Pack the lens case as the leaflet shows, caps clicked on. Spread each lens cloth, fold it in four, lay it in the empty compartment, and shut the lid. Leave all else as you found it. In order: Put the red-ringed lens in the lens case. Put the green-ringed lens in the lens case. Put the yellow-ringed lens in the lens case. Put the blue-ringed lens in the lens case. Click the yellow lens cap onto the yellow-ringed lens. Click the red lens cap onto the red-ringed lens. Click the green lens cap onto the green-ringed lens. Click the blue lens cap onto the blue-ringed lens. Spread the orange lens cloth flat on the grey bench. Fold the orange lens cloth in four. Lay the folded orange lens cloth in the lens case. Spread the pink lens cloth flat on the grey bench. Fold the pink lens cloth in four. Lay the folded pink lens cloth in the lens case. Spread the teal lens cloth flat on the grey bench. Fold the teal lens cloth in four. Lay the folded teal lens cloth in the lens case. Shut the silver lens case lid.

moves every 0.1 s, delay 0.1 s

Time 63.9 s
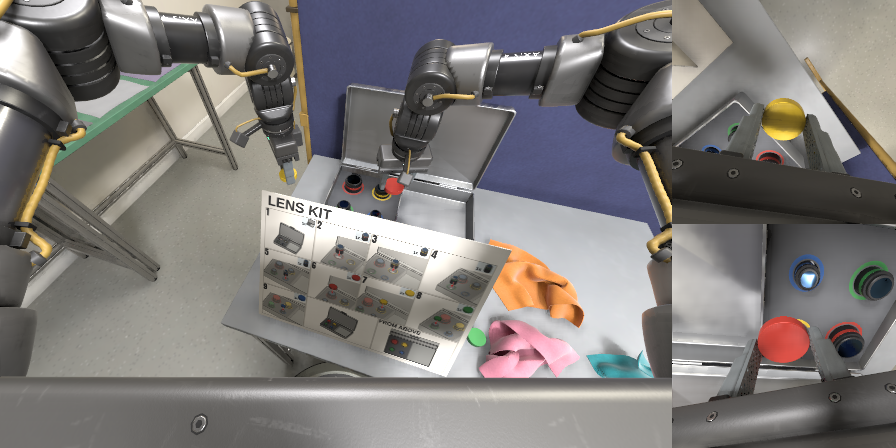C554 R535619371500599517400500500051e583532329 L470610369500600500462500593043e427522329 E500554

R466504527501507500500
R467503527501506500500
R468505526501506500500
R470507525501506500500
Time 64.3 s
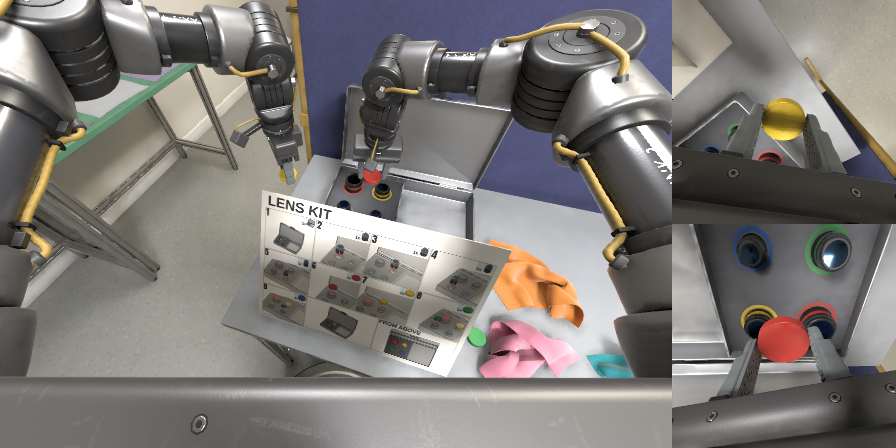C554 R522621381502599517400500509051e565535331 L470610369500600500462500593043e427522329 E500554

R476512521501505500500
R482516518 L500500500
R490517513
R495514508
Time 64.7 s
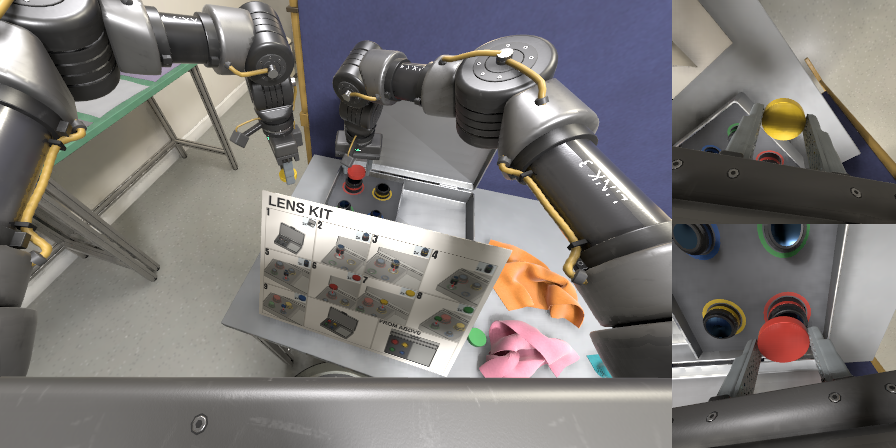C554 R514626389503599517401500513051e550542331 L470610369500600500462500593043e427522329 E500554

R499508504
hold
R500500500
hold
hold
